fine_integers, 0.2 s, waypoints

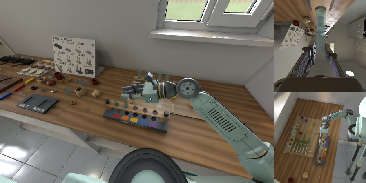R 510 143 190, -1 94 -34, -100 -1 0, 24. Base. Camera 235 20 500, 68 18 -71, 25 -97 0
50997,14334,19012,-14670,14552,10281,2407,0,0,0

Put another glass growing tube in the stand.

50997,14333,16312,-14688,14558,10266,1910,-13,0,1
